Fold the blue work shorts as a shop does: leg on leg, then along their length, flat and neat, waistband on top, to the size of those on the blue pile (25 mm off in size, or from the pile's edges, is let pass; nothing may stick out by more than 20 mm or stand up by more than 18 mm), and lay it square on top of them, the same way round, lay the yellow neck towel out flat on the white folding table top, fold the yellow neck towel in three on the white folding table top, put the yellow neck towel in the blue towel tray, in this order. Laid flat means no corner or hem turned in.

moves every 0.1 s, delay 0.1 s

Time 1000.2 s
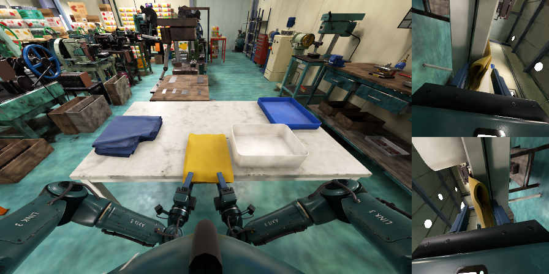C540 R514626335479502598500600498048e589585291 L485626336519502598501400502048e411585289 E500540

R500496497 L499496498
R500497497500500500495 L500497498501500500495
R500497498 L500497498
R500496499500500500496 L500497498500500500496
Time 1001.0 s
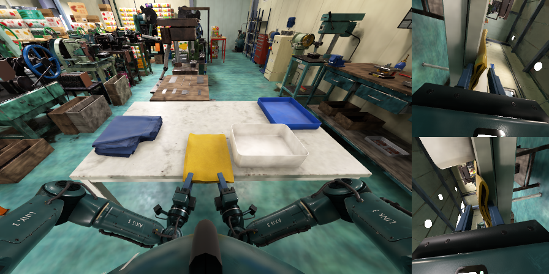C540 R514623333479503598500600497034e590584291 L485623334519502598501400502034e410585289 E500540

hold
R500501501500500500497 L500501501500500500497
R500502502500500500504 L500501502500500500504
R500502503 L500502503
R500501503500500500496 L500502503500500500496
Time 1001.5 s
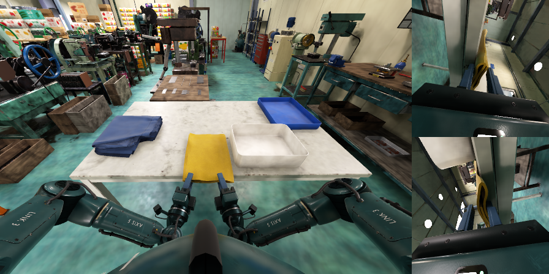C540 R514623334479502598500600498028e590584291 L485623334519502598501400502029e410585289 E500540

R500501502 L500502502
R500502500500500500496 L500502501500500500496
R500503499 L500503500
R500503500500500500495 L500503500500500500495
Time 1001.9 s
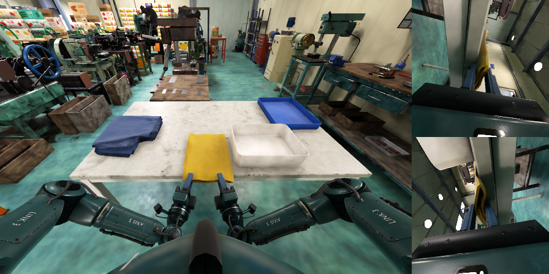C540 R514624334479502598500600498020e590584291 L485624335519502598501400502020e411585289 E500540

R499502500
R499502500500500500496 L500502500500500500496
L500502500
R500502500 L500502500
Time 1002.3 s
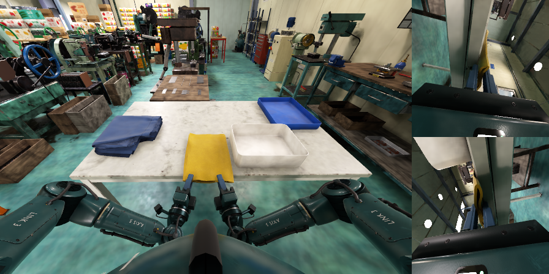C540 R514625334479502598500600498012e589585291 L485624335519502598501400501012e411585289 E500540

hold
hold
hold
R500500500500500500494 L500501500500500500494
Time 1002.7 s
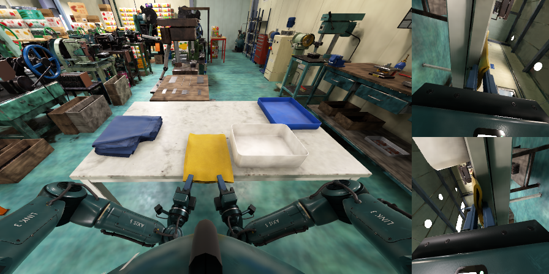C540 R514626334479502598500600498012e589585291 L485625335519502598501400501013e411585289 E500540

R500500500500500500494 L500500500500500500494
R500500500499500500495 L500500500500501500494
L500500500499501500495
L500501500499500500495
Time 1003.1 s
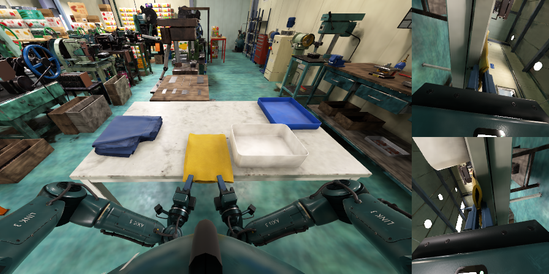C540 R514626334479503598500600497008e589585291 L485625335520501598501400501008e411585289 E500540

hold
hold
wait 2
R500490501495500500500 L501490500495500500500
R501479502490500500500 L501478501489500500500
